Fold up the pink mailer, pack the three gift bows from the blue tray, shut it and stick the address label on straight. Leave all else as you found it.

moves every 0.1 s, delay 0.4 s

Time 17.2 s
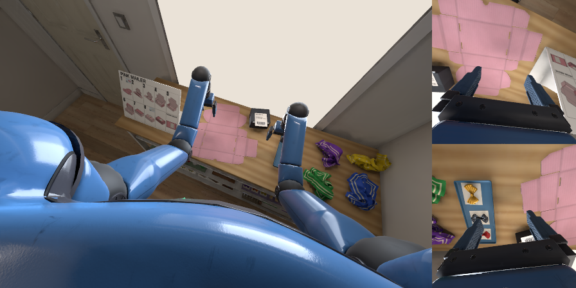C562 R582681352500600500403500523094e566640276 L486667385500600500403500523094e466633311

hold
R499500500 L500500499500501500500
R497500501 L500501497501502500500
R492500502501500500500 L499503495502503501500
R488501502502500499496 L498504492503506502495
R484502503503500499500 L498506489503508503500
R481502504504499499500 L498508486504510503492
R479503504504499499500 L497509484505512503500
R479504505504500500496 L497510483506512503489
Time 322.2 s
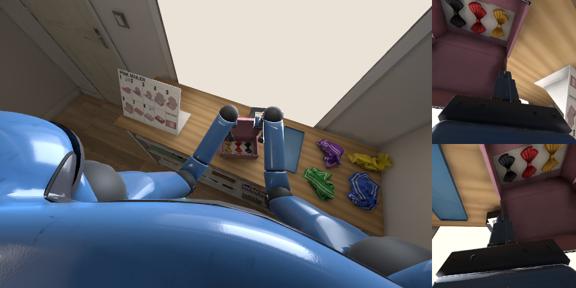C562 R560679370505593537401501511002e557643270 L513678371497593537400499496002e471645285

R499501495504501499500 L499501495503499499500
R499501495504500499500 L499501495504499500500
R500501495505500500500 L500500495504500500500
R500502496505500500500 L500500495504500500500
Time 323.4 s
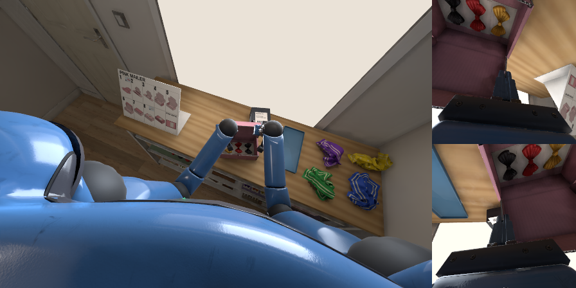C562 R559680364505585552401499511002e557648256 L512679366498585552400500496002e465649274

R500503496505500500500 L500502495504500500500
R500503496505500500500 L500502495504500499500
R500503496505501500500 L499502496504500499500
R500503496505501500500 L499502496504500500500
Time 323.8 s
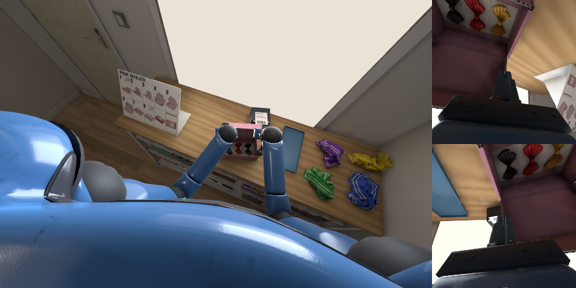C562 R559681362506581559401499511002e557650249 L512680364498581558400501496002e462650270

R500503496505500499500 L500502496504499500500
R500503497505500499500 L500502496504499499500
R500503497505500500500 L499503497505500499500
R500504497505500500500 L500503497505500500500
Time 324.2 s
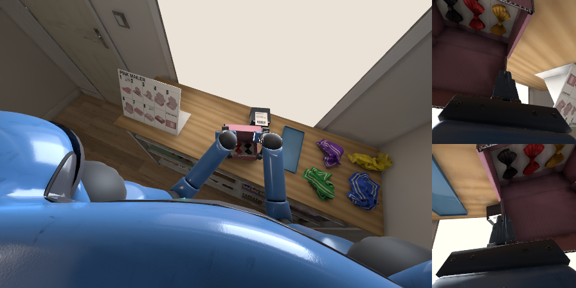C562 R559681361506576565401498511002e557651243 L512681362499577564400501497002e459651266

R500504496505501500500 L500502497504500500500
R500504496505501500500 L500503496504500499500
R500504497505500500500 L500503496504500499500
R500504497505500500500 L500503496504500500500
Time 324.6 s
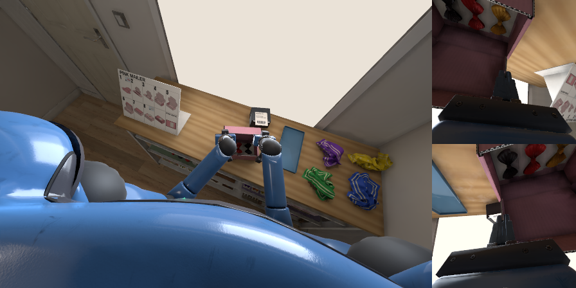C562 R559682359506571570401498510002e557651238 L512682361499571570400502497002e457651262

R500504497505500500500 L500503497504500500500
R500504497505500500500 L500503497504500499500
R500504497505500500500 L500503497504500499500
R500505497505501500500 L500503497504500500500
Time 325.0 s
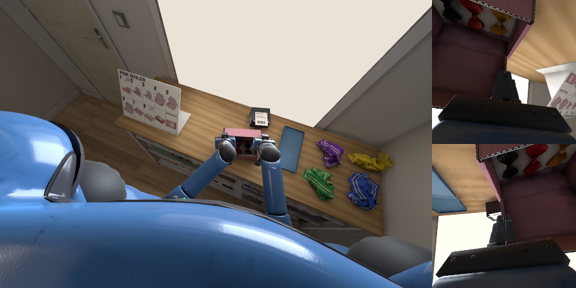C562 R559683358506566575401498510002e557651234 L512683359499566575400503497002e455651260

R500505497505501500500 L500503497504500500500
R500505497505500500500 L500503497504500500500
R500505497505500500500 L500503497504500499500
R500505497505500500500 L500504497504500499500
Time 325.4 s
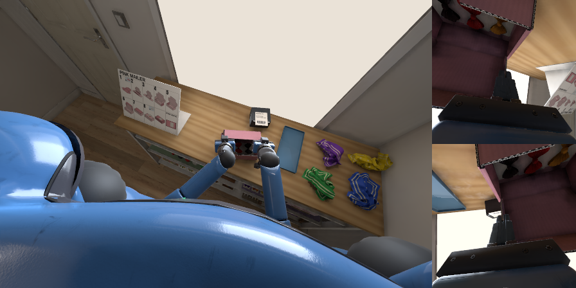C562 R559685356506559580401497510002e558651229 L512685358500560580400504497002e452651258

R500505497504500500500 L500504497504500500500
R500505497504500500500 L500503497504500500500
R500505497504500500500 L500503498504500499500
R500505497505501500500 L500504498504500499500
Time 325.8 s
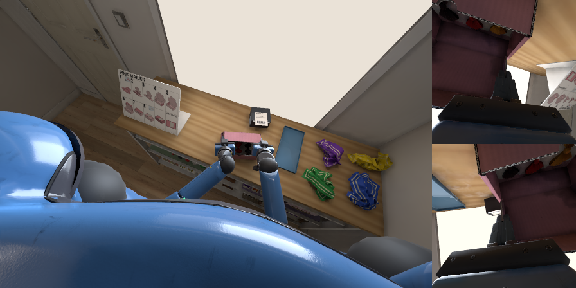C562 R559686355507553585401497510002e558651226 L512686357500553585400504497002e450651256

R500506497505501500500 L500504498504499500500
R500506497505500500500 L499504497504499500500
R500505498504500500500 L500504497504500500500
R500505498504500500500 L500504498504500500500
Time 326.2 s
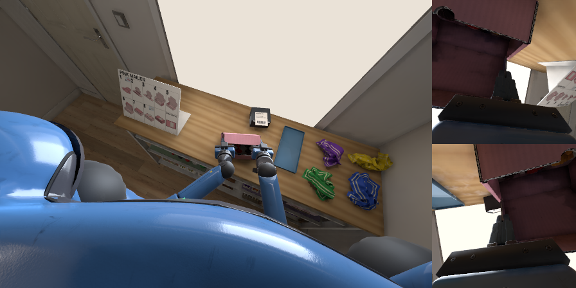C562 R559687354507546589401497510002e558650223 L512687356500547588400505497002e449651255

R500505498504500500500 L500504498504500499500
R501505497504501500500 L500504498504500499500
R501505497505501500500 L500504498504500500500
R501505498505501500500 L499503498504500500500
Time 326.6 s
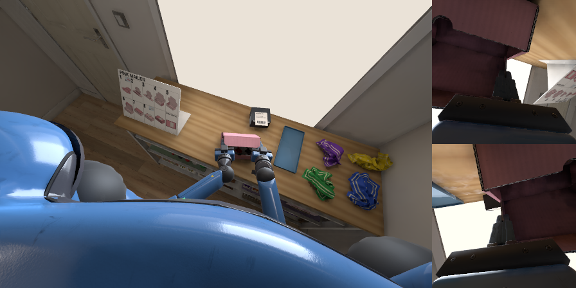C562 R559689353507538592401496510002e558650221 L512689355500539592400505497002e448651255

R501505498505500500500 L499504498504500500500
R500505498504500500500 L500504498503500499500
R499504499 L500503499502499499500
R499503500501500501500 L500501499
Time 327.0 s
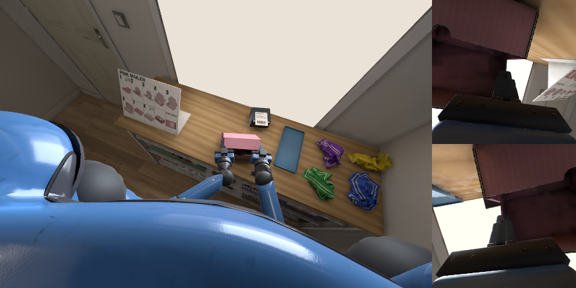C562 R559691352508530595401496510002e558650219 L512691353500531595400505498002e448651255

R500503500 L500500500500500500500
hold
L500500500
hold
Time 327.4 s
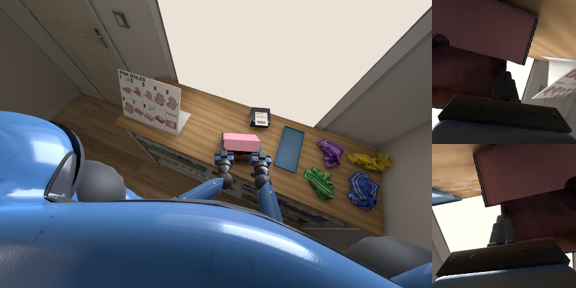C562 R559692351508525597401496509002e558650219 L512692353500526596400506498002e448651255

R500502500499500500518
R500501500
R500500500
hold
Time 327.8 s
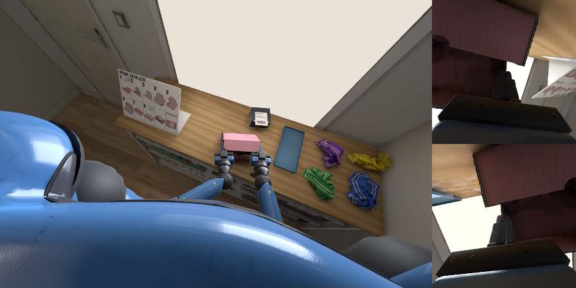C562 R559692351507524597400495509002e558650220 L512692353500526597400506498002e448651255

R500500499
R499499497
R499498494501501500500
R499497490
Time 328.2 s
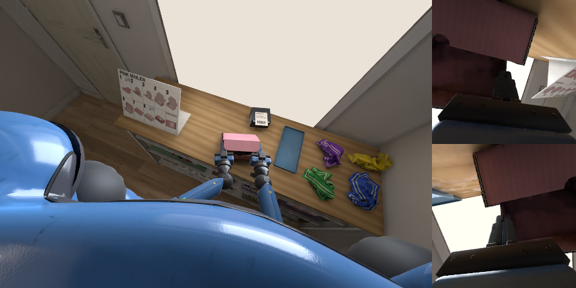C562 R559692351507525597400496509018e558650219 L512692353500527596400506498002e448651255

R500497487500502500500
R502496486
R506494487499503500504
R514495489498506501500
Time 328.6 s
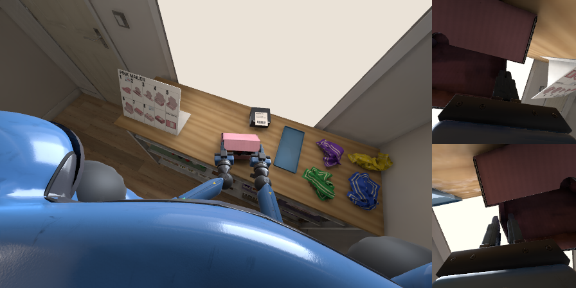C562 R558692349508525597401495509020e559650217 L512692353500527596400506498002e448651255

R518494492497508501500
R519494493497508500500
R515493494496505498500
R508492495495500494500
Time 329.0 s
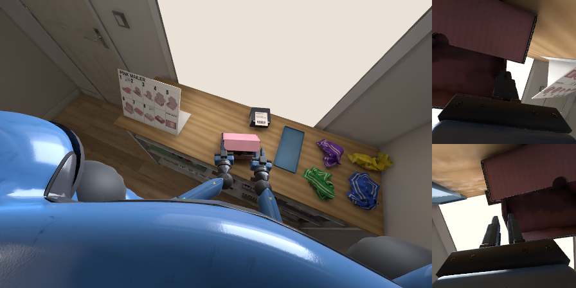C562 R561690343512526596401495514020e559648211 L512692353500527596400506498002e448651255

R502491497494496491500
R501491498494495489500
R501489498494494489505
R500488498493494490500
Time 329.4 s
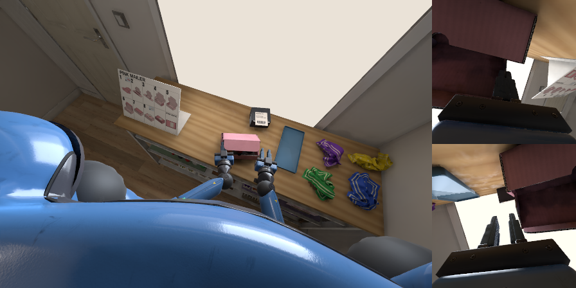C562 R568687340521531593403498523024e558648208 L512692353500527596400506498002e448651255

R500488498493494489503
R500488498494494489500
R500489498494494490500
R500490498493494490500
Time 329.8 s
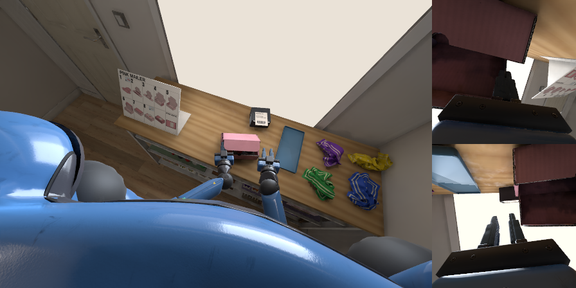C562 R568683339519536592402513515024e558647207 L512692353500527596400506498002e448651255

R500490498493494489500
R500491498494494489500
R500493498494494490503
R500494499494494490500
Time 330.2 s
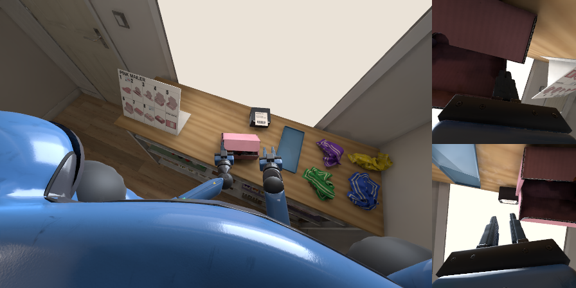C562 R568678338517543589405531503027e557647206 L512692353500527596400506498002e448651255

R499496499494494490504
R498497499495493490500
R496498500496491491500
R495498500496491491500
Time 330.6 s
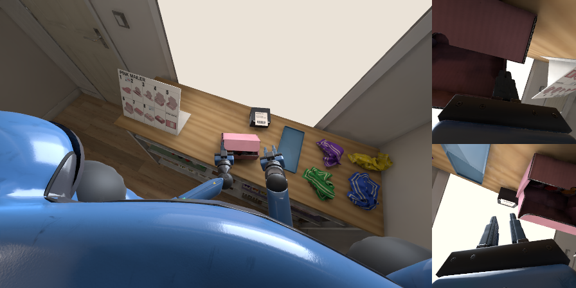C562 R568674337516548586412546490027e557647207 L512692353500527596400506498002e448651255

R494498500495492491500
R493498500496491491500
R492498501496491491505
R491499501495492491500
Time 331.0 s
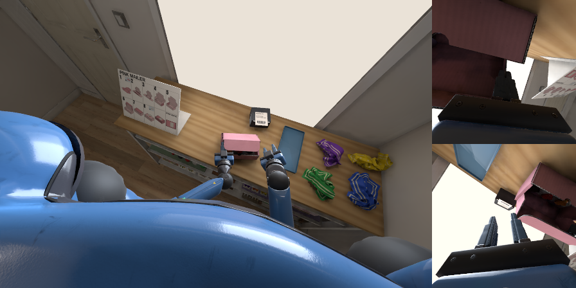C562 R566673337513552584422557477031e557647208 L512692353500527596400506498002e448651255

R489499501495492491503
R489499501496491491500
R489499502496491491500
R488499502496491491500
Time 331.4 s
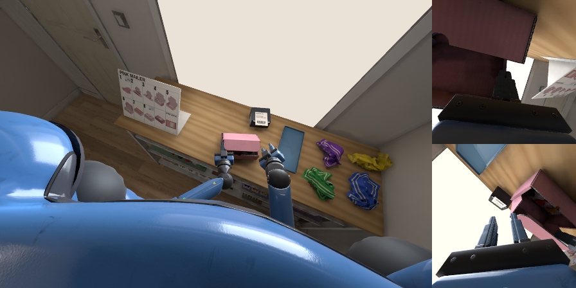C562 R564672337510556582433565465031e557648209 L512692353500527596400506498002e448651255

R487499502496491491500
R487500502496491491500
R488500502495492491500
R487500502495492491500
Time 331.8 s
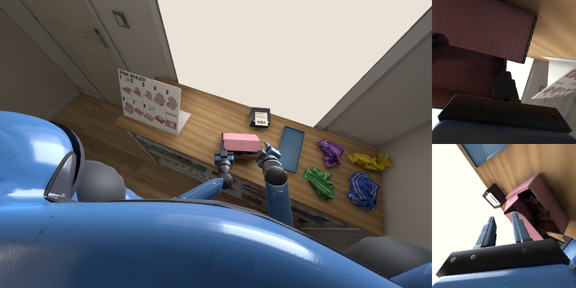C562 R558672338507560579450571451034e559649213 L512692353500527596400506498002e448651255

R486500504496492492500
R484501506497492493505
R481501508497492494503
R479501510496493494500
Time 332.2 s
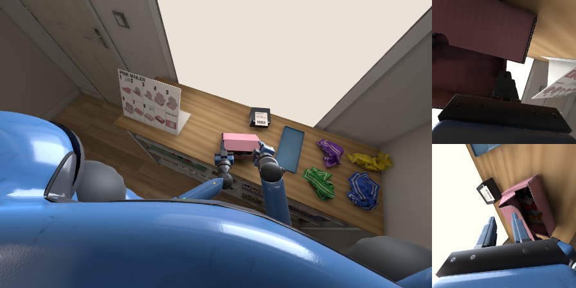C562 R553672339506565576467573440034e560650217 L512692353500527596400506498002e448651255

R480502511496493494500
R483503510497493495500
R489504508498494496500
R495505505498496497500
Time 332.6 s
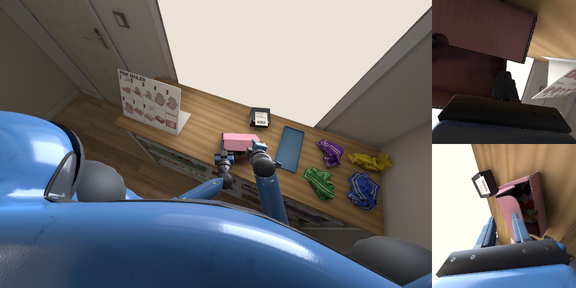C562 R546672341505567574481573434039e560650221 L512692353500527596400506498002e448651255

R499506502
R500505501
R500504501
hold
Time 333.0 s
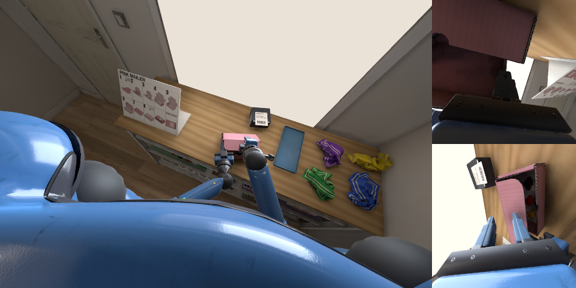C562 R539674345503570571494571430037e559651229 L512692353500527596400506498002e448651255

hold
hold
L500500500501500500518
hold
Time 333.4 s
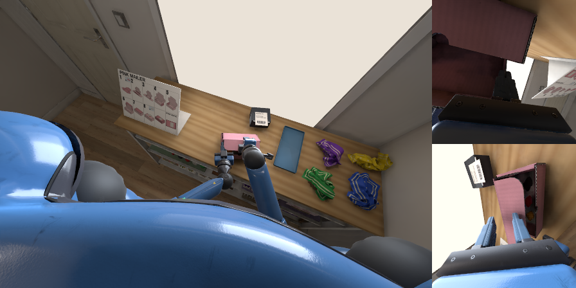C562 R538676346503571570496570429037e559651230 L512692353500527596400506498002e448651255

hold
hold
hold
hold
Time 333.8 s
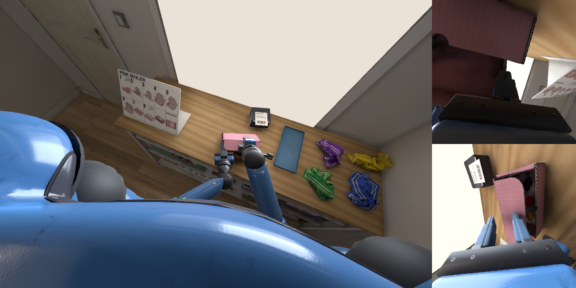C562 R538676346503571570496570429037e559651230 L512692353500526597400506498002e448651255

hold
hold
L500499498
L500498496
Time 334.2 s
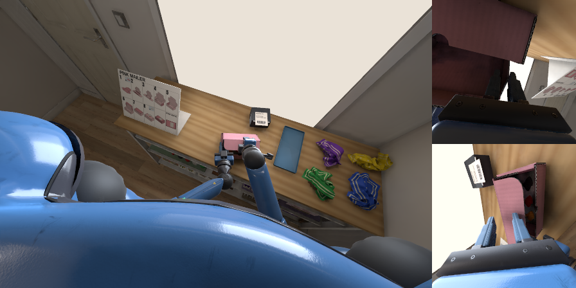C562 R538676346503571570496570429037e559651230 L512692353500526597400506498020e448651255

L500498492
L499497487
L495495484
L489494485
L483493489
L477493494499500500500
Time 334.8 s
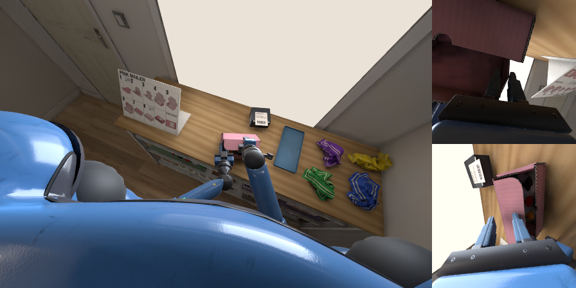C562 R538676346503571570496570429037e559651230 L512692350500526597400506498020e446651254

L477493499497502502503
L483495502494504506500
L489496504491506508496
L492496505491506508500
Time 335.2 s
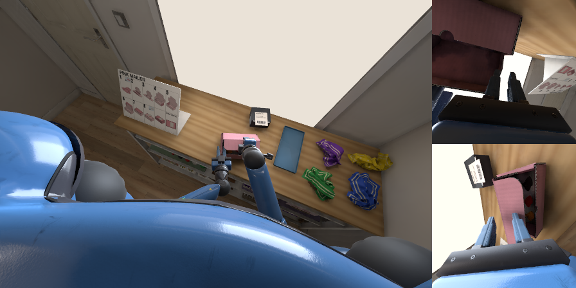C562 R538676346503571570496570429037e559651230 L506689344500526596400506498020e438649250

L493496505491506508491
L494496506490506508500
L495496506490506508500
L496497506491507508500
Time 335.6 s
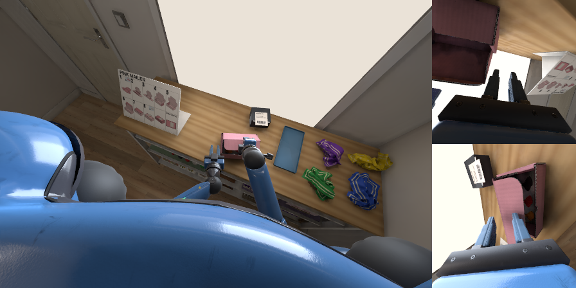C562 R538676346503571570496570429037e559651230 L499687345504537593400498505023e434648244

L497499506491507508496
L498499506490506509500
L500499506491507508500
L502500507492510507500
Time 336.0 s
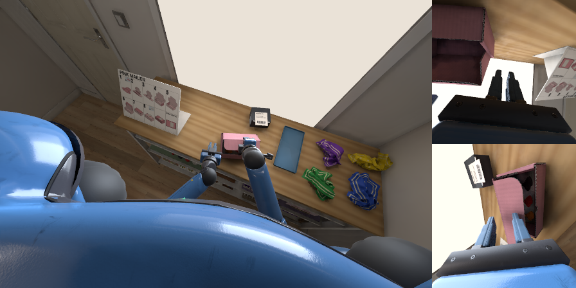C562 R538676346503571570496570429037e559651230 L497685348507551586402487516014e436648241

L503500509493511506500
L504500510494512505500
L504500511494512505503
L504500513494511505503
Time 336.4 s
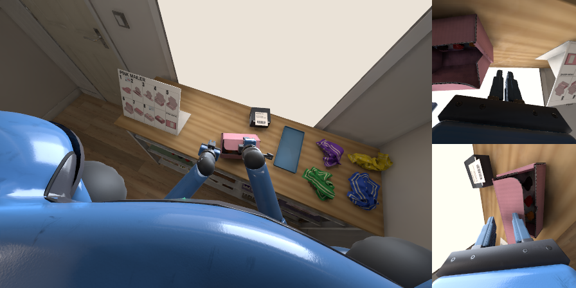C562 R538676346503571570496570429037e559651230 L496685350510563577407479529010e441649243

L504500514494511505497
L504501514493511506500
L504501515493511506500
L505500516493512505500
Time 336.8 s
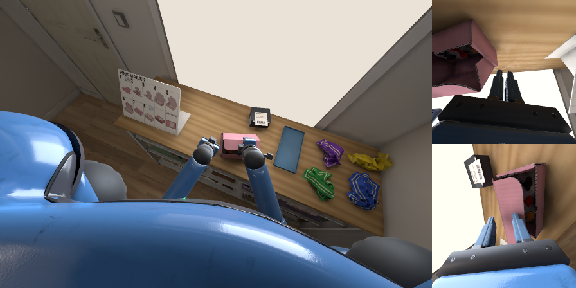C562 R538676346503571570496570429037e559651230 L498685355517571568415476547010e447650248

L504501515493512505487
L504500515494511506500
L504500515494511506500
L504500515493511505500
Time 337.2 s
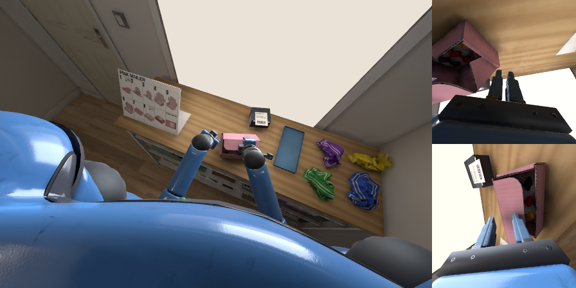C562 R538676346503571570496570429037e559651230 L499686361521578559425475561013e451651256

L505501514493511504500
L507501513494512504500
L509502513495513503500
L512503514495513502500
